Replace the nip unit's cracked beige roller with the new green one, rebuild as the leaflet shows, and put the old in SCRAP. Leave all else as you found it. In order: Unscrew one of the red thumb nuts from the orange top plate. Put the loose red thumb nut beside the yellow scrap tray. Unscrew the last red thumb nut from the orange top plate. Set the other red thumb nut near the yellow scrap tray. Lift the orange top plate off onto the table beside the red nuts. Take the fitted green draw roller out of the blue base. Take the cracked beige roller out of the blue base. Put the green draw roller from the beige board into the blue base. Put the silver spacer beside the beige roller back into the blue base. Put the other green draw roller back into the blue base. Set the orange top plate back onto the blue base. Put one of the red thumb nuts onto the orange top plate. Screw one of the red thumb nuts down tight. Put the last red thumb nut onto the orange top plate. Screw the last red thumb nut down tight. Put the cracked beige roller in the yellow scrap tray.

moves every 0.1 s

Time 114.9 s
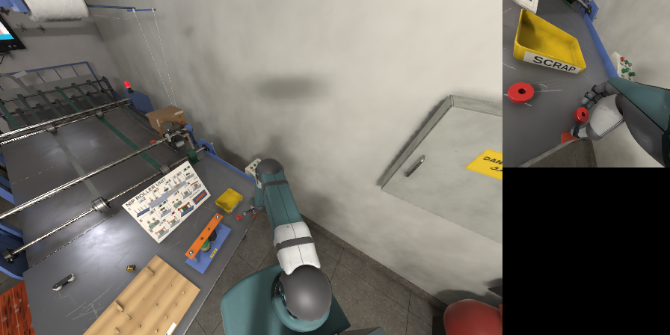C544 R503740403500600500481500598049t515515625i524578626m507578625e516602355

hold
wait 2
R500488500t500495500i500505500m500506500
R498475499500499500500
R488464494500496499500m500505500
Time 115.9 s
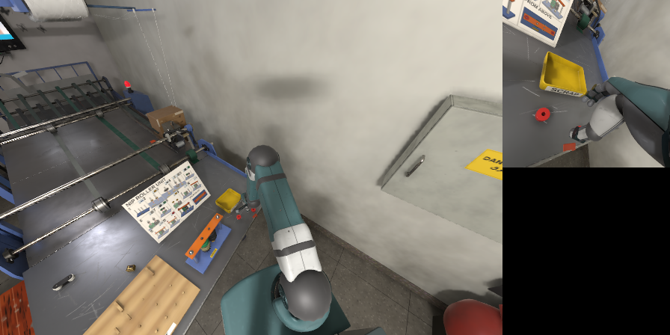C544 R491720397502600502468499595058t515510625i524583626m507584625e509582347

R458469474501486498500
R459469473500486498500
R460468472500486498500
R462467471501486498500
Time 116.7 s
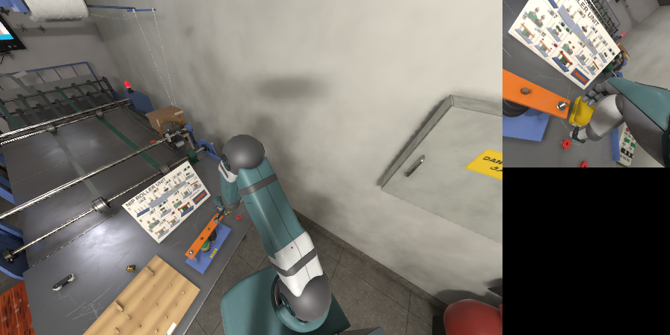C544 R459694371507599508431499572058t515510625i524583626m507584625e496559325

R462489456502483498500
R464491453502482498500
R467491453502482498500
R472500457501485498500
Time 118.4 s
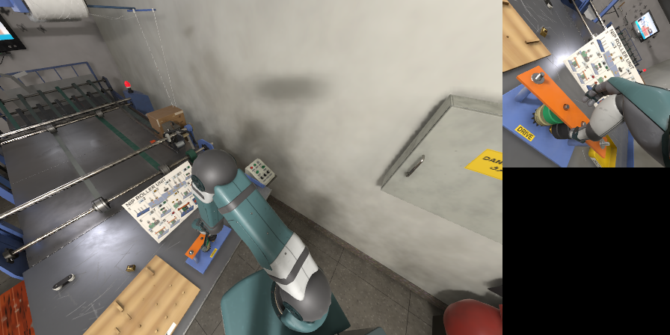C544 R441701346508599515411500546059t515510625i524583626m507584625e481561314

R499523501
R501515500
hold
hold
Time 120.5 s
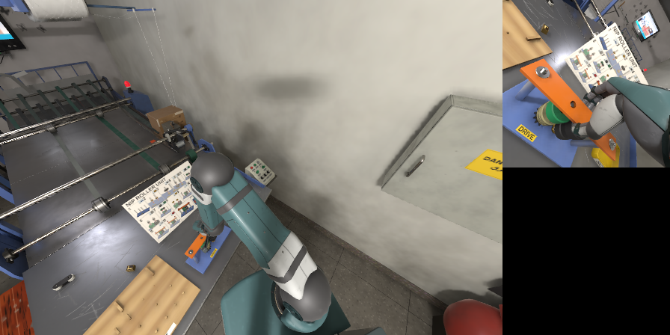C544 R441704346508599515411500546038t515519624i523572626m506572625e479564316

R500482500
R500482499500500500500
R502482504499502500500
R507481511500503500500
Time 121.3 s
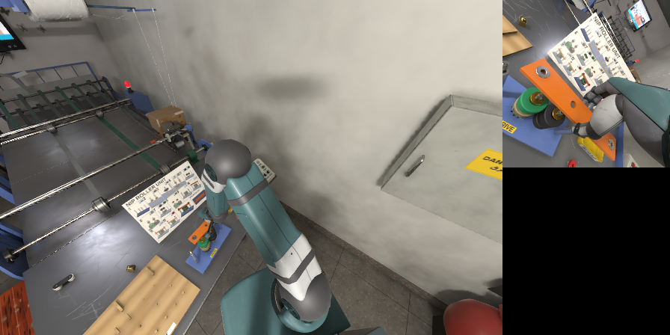C544 R449692359509599514417500556038t515519624i523572625m506572625e489556317

R535502543500512500500
R537502542501512500500
R539502540501512500500
R541502539500512500500
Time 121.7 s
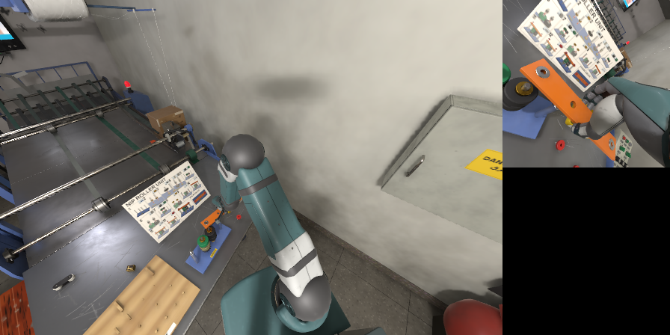C544 R463694375512599513428499570038t515519624i523572625m506572625e497559326

R543501537500512500500
R544500535500512500500
R542508530500511500500
R536523525501509500500
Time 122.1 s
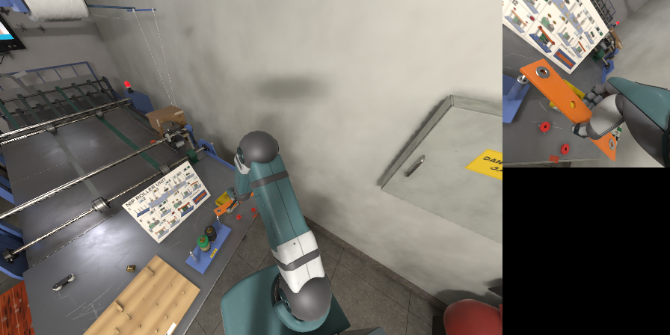C544 R479695389513599510441500581038t515519624i523572625m506572625e505561333

R529538519501507499500
R522545515500505499500
R517547510500504500500
R512545506
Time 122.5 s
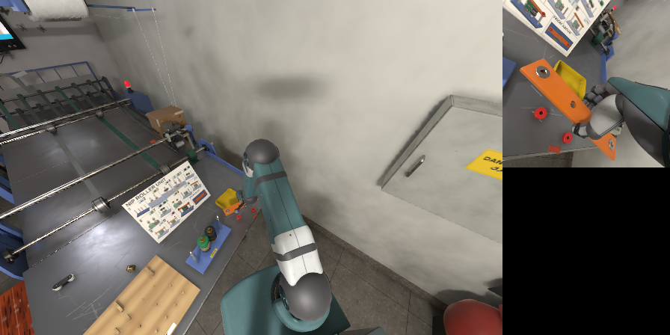C544 R489712396515599509448500585038t515519624i523572625m506572625e508576343

R508537503501501500500
R503523501
R500512500t501527493m500489497
R500506499
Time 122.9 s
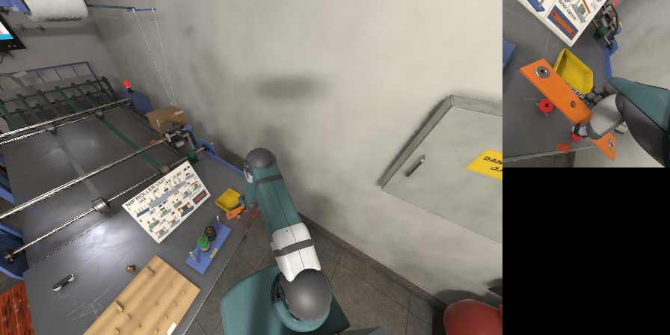C544 R490724397515598509449500586038t515519624i523572625m506572625e507586348

R500504500
R500502500
R500501500
hold
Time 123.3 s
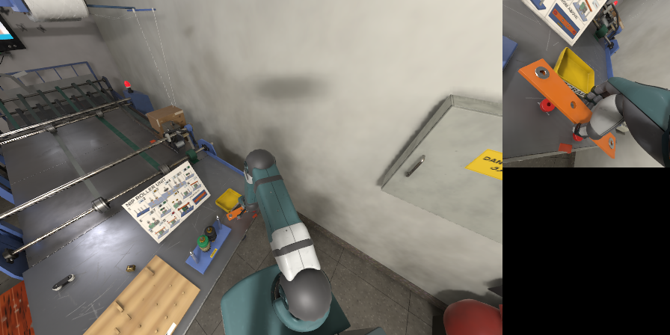C544 R490725397515598509449500586038t514519624i523572625m506572625e507587348

hold
R501508500
R501517500
R502523499
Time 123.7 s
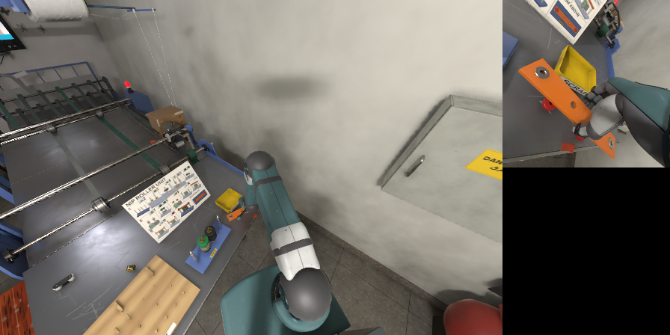C544 R491729397515598509449500586038t514519624i523572625m506572625e507591350

R501521500
R501518499
R500513500
R500507500
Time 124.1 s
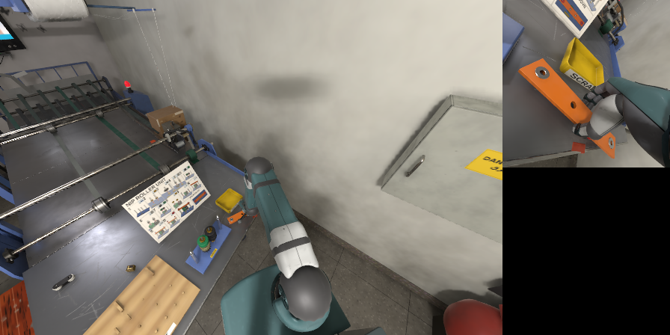C544 R491737397515598509449500586038t514519624i523572625m506572625e507598351

R500502500
hold
Rt504527493m499488496
R500500500t503521496i499489498m500491498
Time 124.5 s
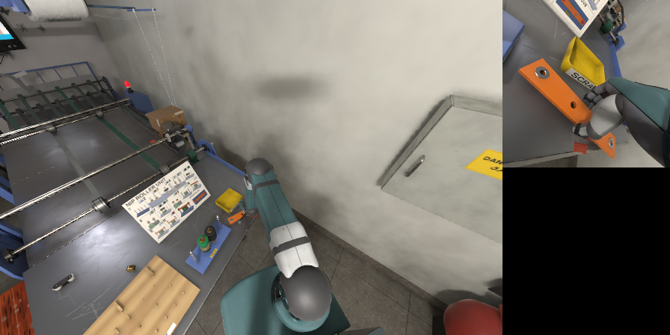C544 R491737397515598509449500586038t514519624i523572625m506572625e507599352

Rt501507499i500496499m500497499
Rt499499500i500501500m500501500
Rt499497500i500503500m500503500
Rt499495500i500505500m500505500
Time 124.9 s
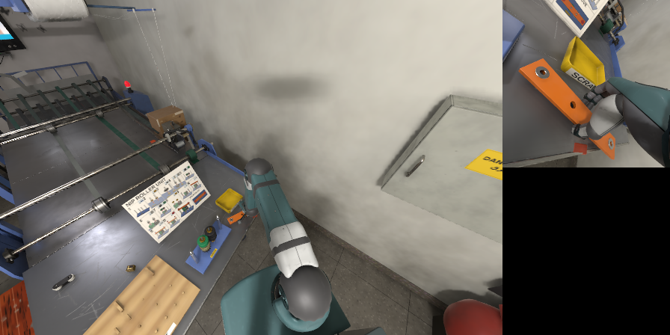C544 R491738397515598509449500586042t514517624i524573626m506574625e507599352

Rt500490500i500512500m500512500
Rt501492500i500510500m500509500
Rt501496500i500506500
Rt501500500m500501500
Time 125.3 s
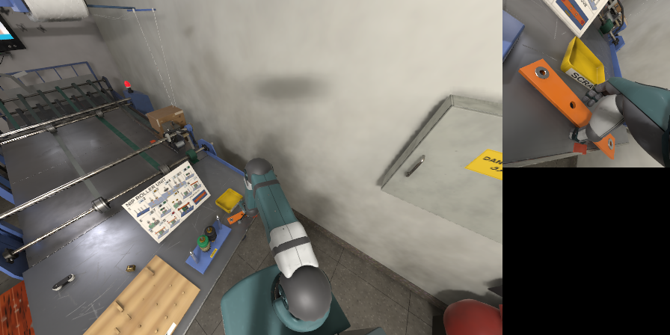C544 R491738397515598509449500586060t515509624i524584626m506584625e507599352

hold
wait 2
R500488500t500494500i500506500m500506500
R499476499
R492465494500499501500t500495500
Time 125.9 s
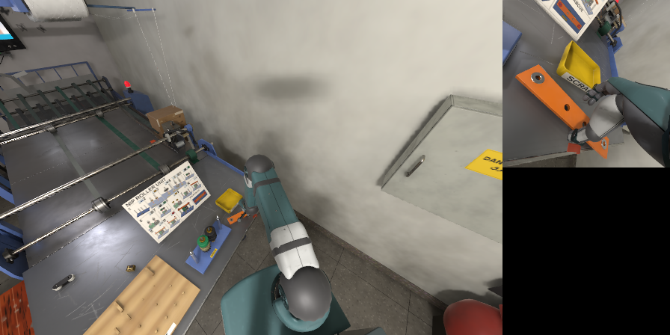C544 R490731396515598509449499586070t515504625i524589626m506589625e507594351

R483460488499498501500
R474459483499496502500
R468462480499495502500
R467464477498495502500
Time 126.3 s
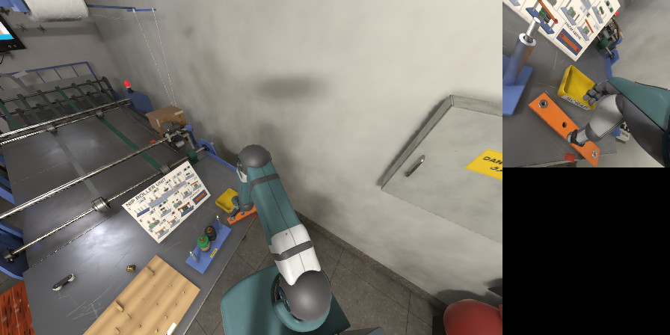C544 R480715389512599509444499583072t515503625i524590626m506590625e502579343

R467465476498494502500
R468464475498494502500
R468464474498494502500
R468466472498495502500
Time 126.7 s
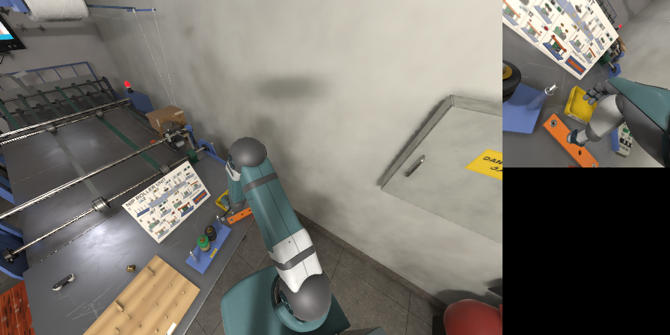C544 R467700379508599508437499578072t515503625i524590626m506590625e498565333

R468470469498494502500
R467479465498493502500
R465488461497493503500
R465493458497493503500
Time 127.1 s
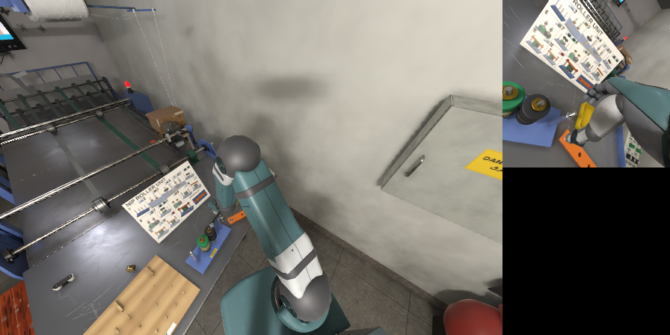C544 R454693364504600506430499572072t515503625i524590626m506590625e493557322

R466493457497493503500
R469492455497492502500
R472494454497492502500
R476502459497493502500
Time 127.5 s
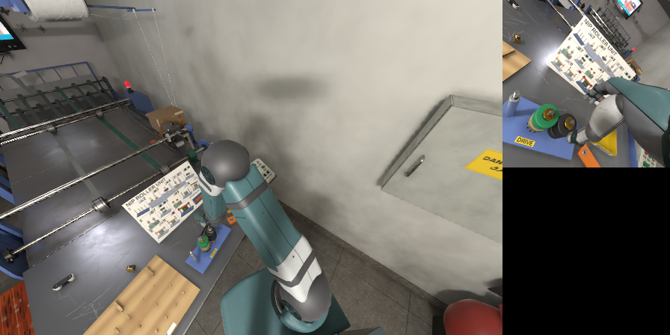C544 R442690346501600502423499564072t515503625i524590626m506590625e488554312

R481511466497495502500
R489514480498497501500
R495512492
R498508498
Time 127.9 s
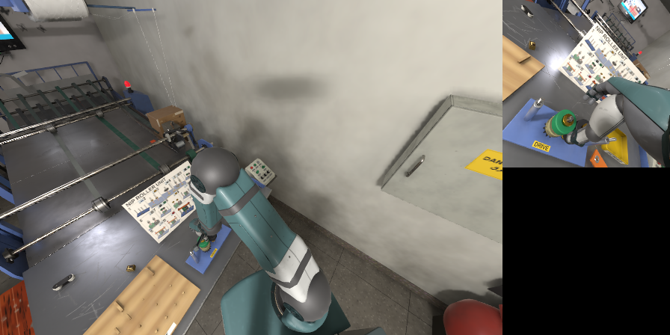C544 R439695339500600500421500561072t515503625i524590626m506590625e483557310

R499506499
R499504499
R500503500
hold
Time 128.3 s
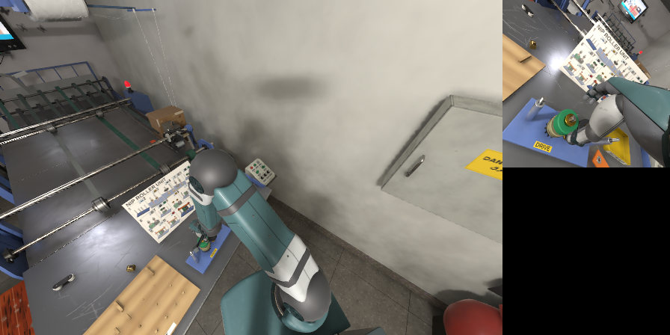C544 R438697339500600500421500561072t515503625i524590626m506590625e481558311

hold
hold
R500513500
R500526500
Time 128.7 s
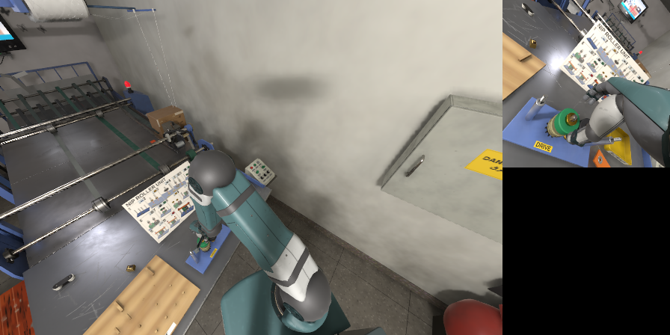C544 R438700339500600500421500561072t515503625i524590626m506590625e480560312

R500535500
R500533501
R501521500
R501508500
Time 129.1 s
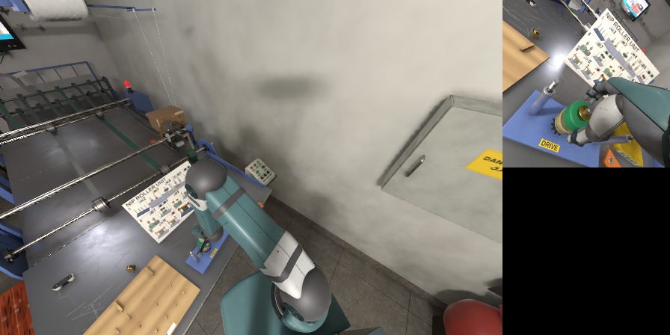C544 R438711339500600500421500561072t515503625i524590626m506590625e474571316

hold
hold
Rt500505500i500496500m500495500
hold
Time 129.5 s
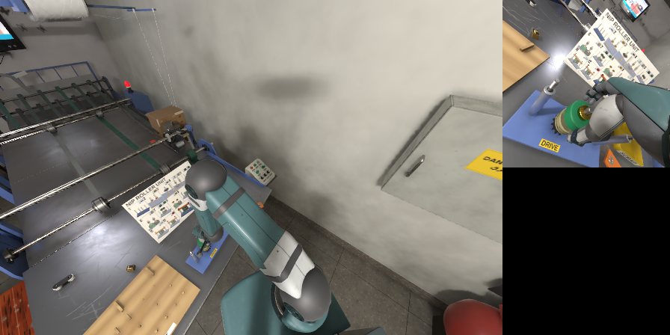C544 R438711339500600500421500561071t515504625i524589626m506589625e474571317

Rm500495500
Rt500504500i500496500m500495500
Rt500504500i500496500m500495500
Rt500504500i500496500m500495500
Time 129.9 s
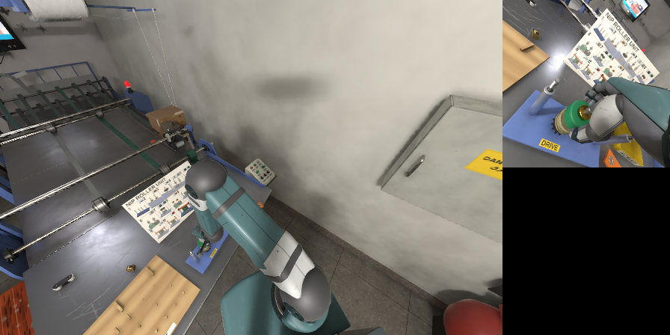C544 R438711339500600500421500561058t515510625i524583626m506582625e474571317

Rt500504500i500496500m500495500
Rt500504500i500496500m500495500
Rt500504500i500496500m500495500
Rt500499500i500495500m500501500
Rt500501500i500499500m500499500
Rt500508499i500497499m500496499
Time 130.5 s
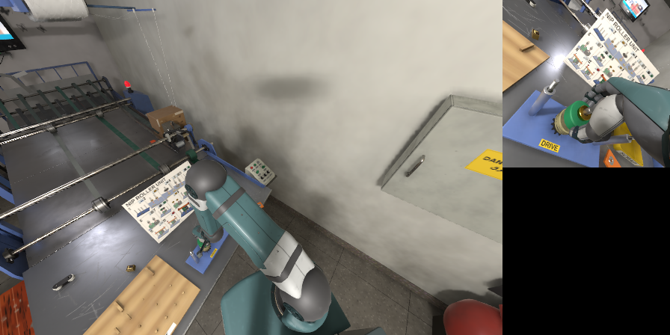C544 R438711339500600500421500561052t515512625i524579626m506579626e474571317

Rt501516498i499494499m500491498
Rt501521496i499490498m500489497
R500497500t501520497
R500487500t501520497i499489499m500488497
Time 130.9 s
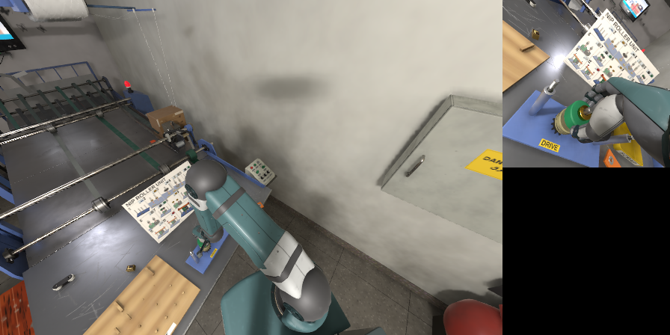C544 R439710339500600500421500561049t516514624i524578625m506578625e474571316

R500474500
R500464500
R497461500t501521497
R482469503499499500500
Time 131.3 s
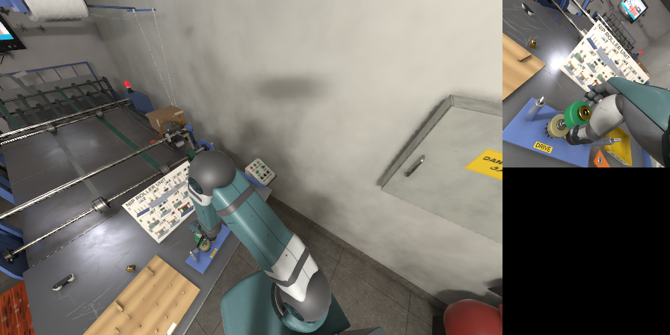C544 R437696339500600500421500561049t516514624i524578626m507577625e480560312

R465481507500497500500
R454500509500495500500
R451516508500495500500
R455531505500496500500
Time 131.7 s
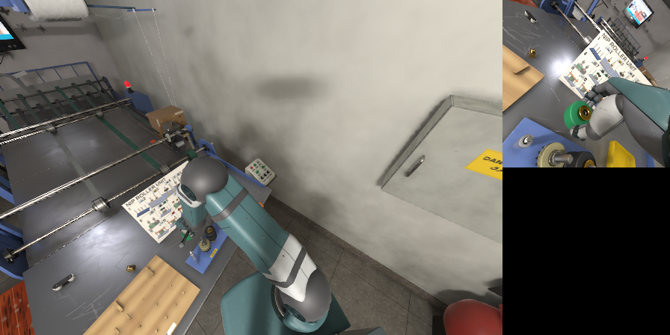C544 R419698343500600500417500556049t516514625i524578626m507577625e476563310

R461540503500496500500
R466546501500496501500
R467547501501497501500
R467548501501497501500
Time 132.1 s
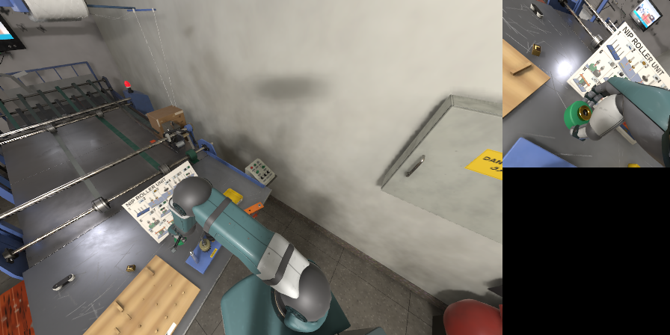C544 R405717343501600500414501551049t516514625i524578626m507577625e465581312

R468547501500497501500
R475545500500498501500
R484539500
R492525500501499501500
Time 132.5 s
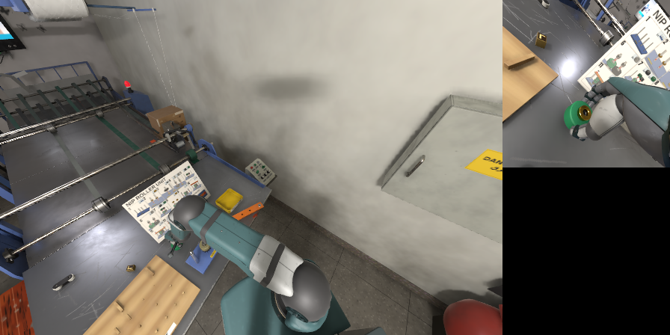C544 R396734343501600499413501549049t516514625i524578626m507577625e459601313

R498512500
R500505500
R501505500
R500503500
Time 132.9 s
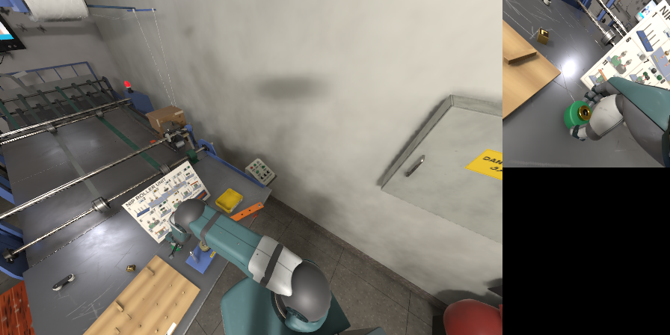C544 R395737344500600500413500549049t516514625i524578626m507577625e458606313

hold
R500500500
hold
Rt500516498i499493499m500492498
Rt500505500i500498500m500497500
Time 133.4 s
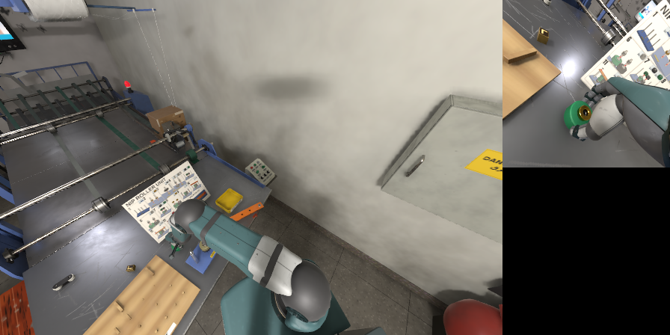C544 R395737344500600500413500549049t515514625i524578626m507577625e458606313

Rt500499500i500501500m500501500
Rt500497500i500503500m500503500
Rt500495500i500505500m500505500
Rt500489500i500513500m500513500
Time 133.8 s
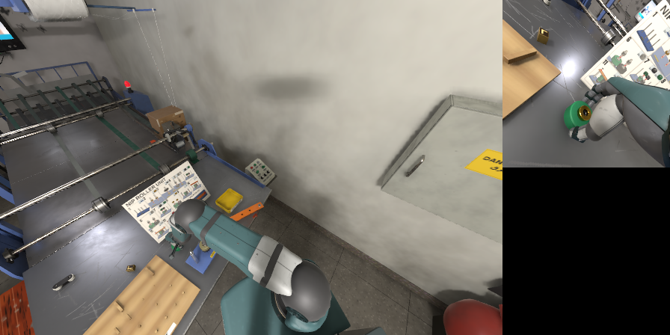C544 R395737344500600500413500549057t515510625i524582626m507581625e458606313

Rt500491500i500510500m500511500
Rt500495500m500507500
hold
hold
R500480500t500501500
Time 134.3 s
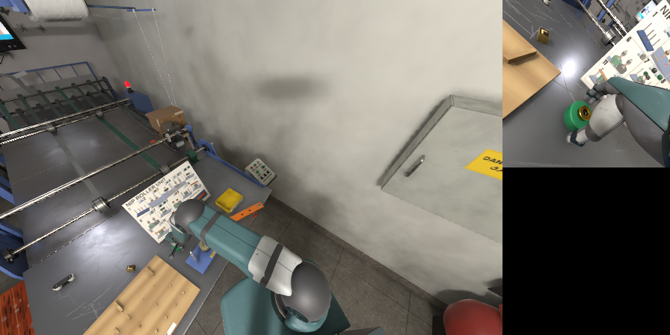C544 R395737344500600500413500549073t515503625i524591626m507590626e458606313

R502461500
R509451500500501500500
R519455499500502500500
R527458499500503500500
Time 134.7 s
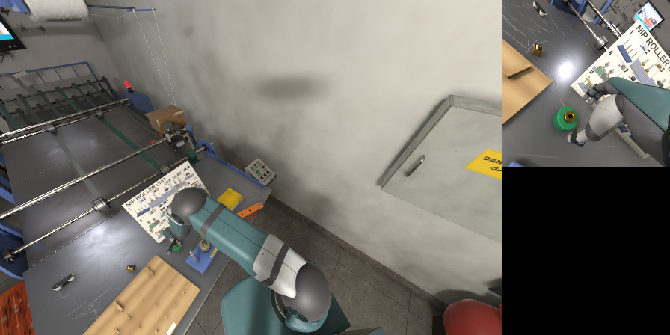C544 R399720344499600500413499550072t515503625i524591626m507590626e461589312

R533461500499503499500
R535462499499503499500
R536462498500503499500
R538464497500504499500
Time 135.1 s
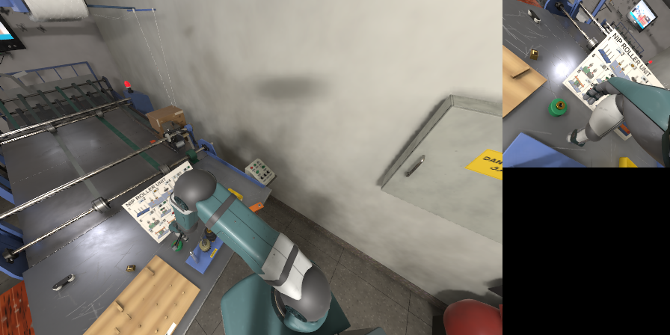C544 R412704343499600500415499553072t515503625i524591626m507590626e470571311

R541468496499504499500
R544473494499504499500
R545478493500505500500
R540489494500504500500
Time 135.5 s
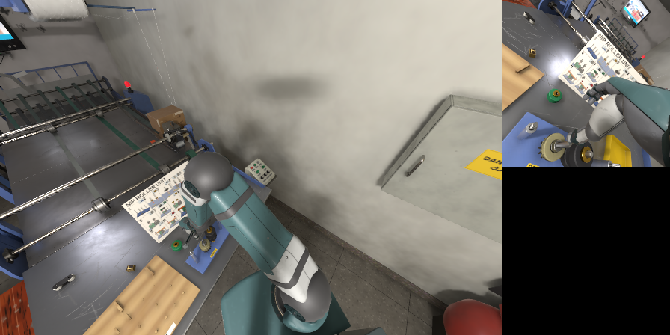C544 R429692341499600500419499559072t515503625i524591626m507590626e480557309

R533501495500504499500
R520509498
R508511500
R502509501
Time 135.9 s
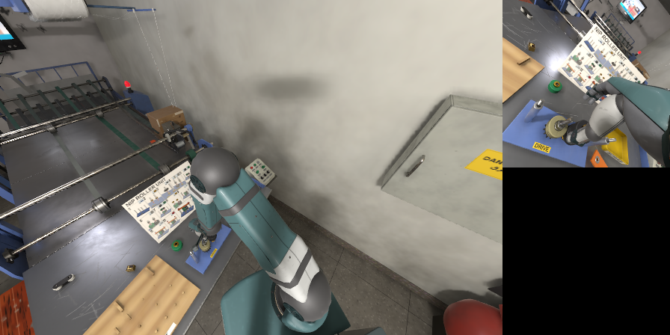C544 R438694339500600500421500561072t515503625i524591626m507590626e482557310

R500506500
R500503500
R500502500
hold
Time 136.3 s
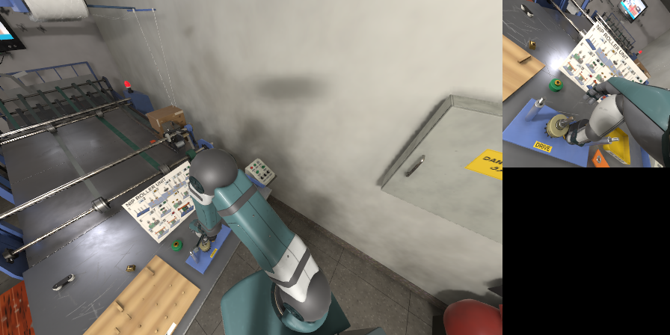C544 R438696339500600500421500561072t515503625i524591626m507590626e481558311

R500501500
hold
hold
R500508500
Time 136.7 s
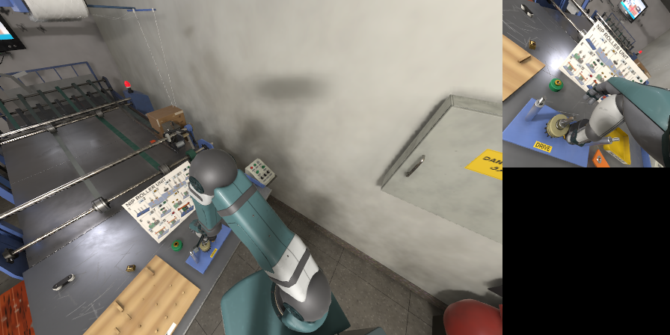C544 R438697339500600500421500561072t515503625i524591626m507590626e481559311

R500517500
R500528500
R500535500
R500540500
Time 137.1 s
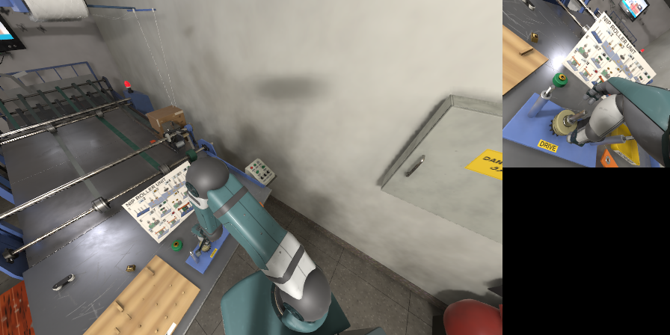C544 R438707339500600500421500561072t515503625i524591626m507590626e476567315

R500540500
R501534500
R501526500
R500514500
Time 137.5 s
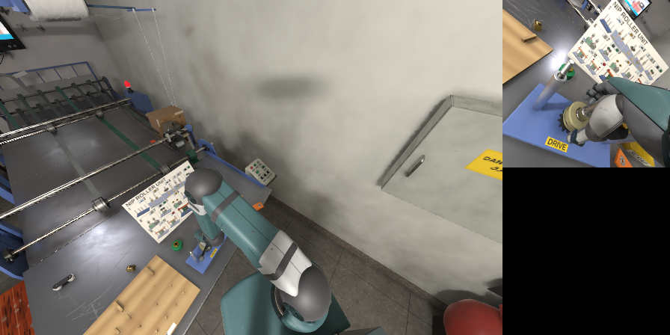C544 R439722339500600500421500561072t515503625i524591626m507590626e470580319

hold
hold
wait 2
Rt500503500i500496500m500495500
hold
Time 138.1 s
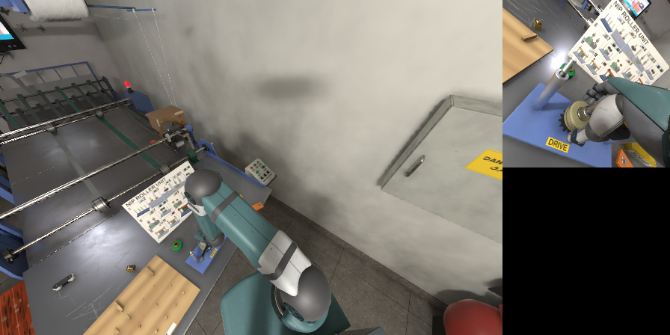C544 R438722339500600500421500561071t515504625i524590626m507590626e470582320

Rt500503500i500496500m500495500
Rt500503500i500496500m500495500
Rt500503500i500496500m500495500
Rt500503500i500496500m500495500
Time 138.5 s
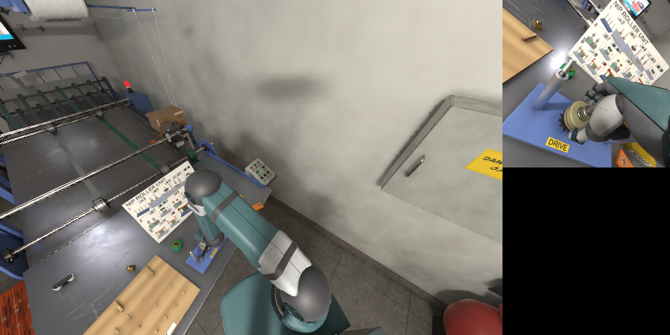C544 R438722339500600500421500561060t515508625i524584626m507582626e470582320

Rt500503500i500496500m500495500
Rt500503500i500495500m500494500
Rt500504500i500495500m500494500
Rt500504500i500495500m500500499
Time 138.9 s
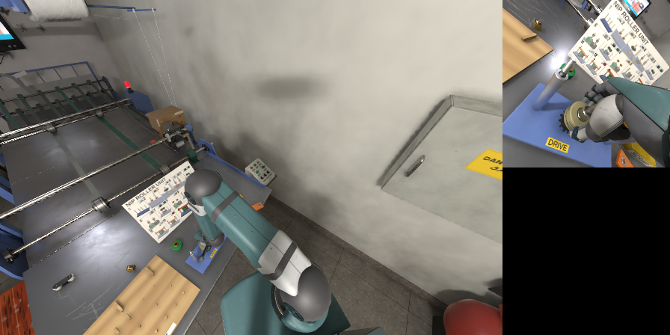C544 R438722339500600500421500561052t515511625i524579626m507577626e470582320

R501500500t500504500i500495500
Rt500501500i500499500m500498500
Rt500507499i499496499m500493499
Rt500515498i499492498m499490498
R501498500t501520497i499489498m499489497
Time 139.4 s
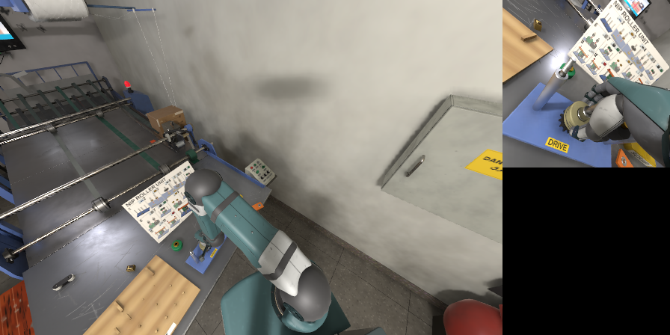C544 R438722339500600500421500561049t516513624i524577625m506577625e470582320

R501485500
R500471500t500520497i499489498m500488497
R500459499
R501454499
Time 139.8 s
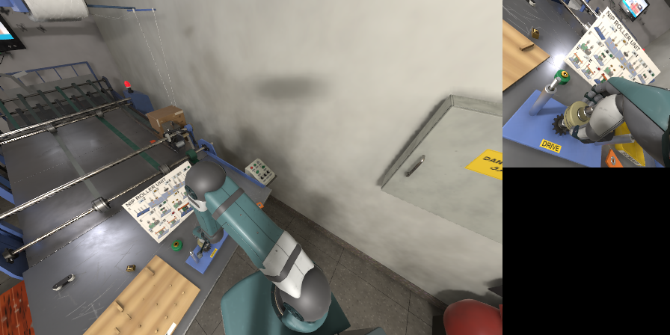C544 R438712339500600500421500561048t516513624i524577625m506576625e473572317

R501452500
R501454502
R503463515500503500500
R506473532500507500500
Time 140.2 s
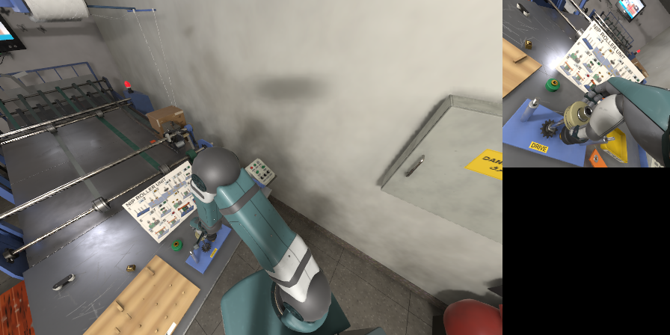C544 R439693344500600500423499563048t515513624i524576625m506576625e482557312

R509486547499510500500
R513495553500511500500
R517499555500511500500
R520499554500511500500
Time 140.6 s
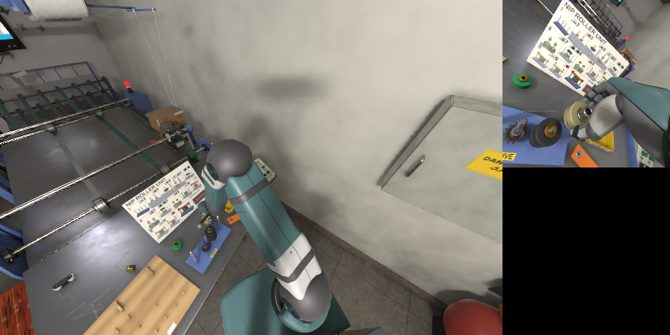C544 R444691364500600500434500575048t515513624i524576625m506576625e489557318

R523498554500511500500
R526500553501511500500
R527508550501510500500
R528517547501509500500
